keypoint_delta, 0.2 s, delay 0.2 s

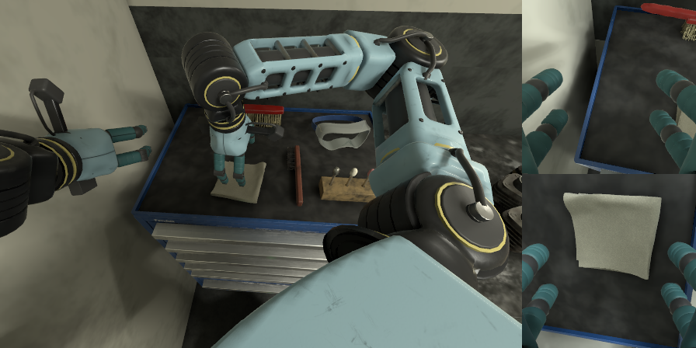R -49 340 318, 4 96 26, -17 27 -95, 89, tips 18 -53 131, 19 52 131, -19 53 131, -19 -52 131. L -253 260 282, -9 54 84, 99 0 11, 69, tips 19 43 131, 19 -43 131, -19 -43 131, -19 43 131. Camera 467, 0 78 63, 100 0 0

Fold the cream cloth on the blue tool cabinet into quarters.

R554454568491535453488484436t500500500i500501500m500501500r500499500 L501500500504500501495500500t500500500i500499500m500499500r500500500
